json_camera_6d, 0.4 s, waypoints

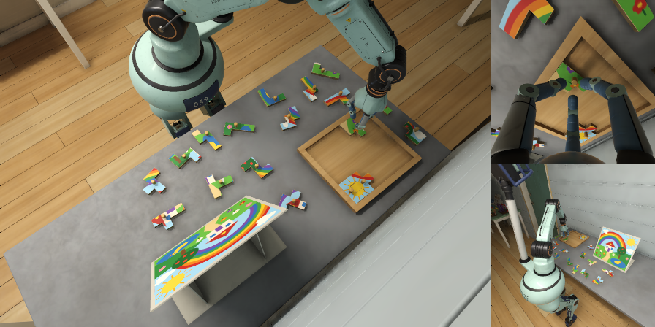R 372 -145 1020, 1 42 91, 72 62 -30, 26, tips 0 -21 147, 18 11 147, -18 10 147. Base. Camera 932, -2 -42 -91
{"arm": {"position": [0.372, -0.145, 1.020], "rotation": [0.693, -0.657, 0.297, 0.721, 0.623, -0.303], "gripper": 0.026, "thumb": [0.000, -0.021, 0.147], "index": [0.018, 0.011, 0.147], "middle": [-0.018, 0.010, 0.147]}, "base": [0.000, 0.000, 0.000]}

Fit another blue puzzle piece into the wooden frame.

{"arm": {"position": [0.227, -0.208, 1.031], "rotation": [0.723, -0.628, 0.286, 0.690, 0.650, -0.318], "gripper": 0.026, "thumb": [0.000, -0.021, 0.147], "index": [0.018, 0.011, 0.147], "middle": [-0.019, 0.010, 0.147]}, "base": [0.000, 0.000, 0.000]}
